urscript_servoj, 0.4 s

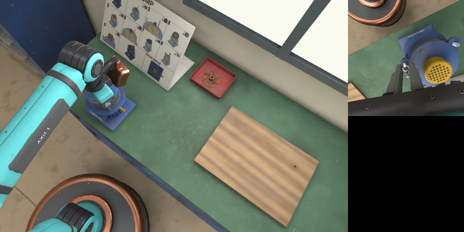R joints 9 -15 108 0 87 23, 492 -69 201, 0 0 -100, 53 85 0, 15. Camera 226 -367 922, 36 8 -93, 27 -96 2
servoj([0.1593, -0.2687, 1.8850, -0.0005, 1.5248, 0.3970])
rq_move(221)

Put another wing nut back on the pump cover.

servoj([0.1592, -0.2693, 1.9007, 0.0010, 1.5081, 0.9717])
rq_move(255)
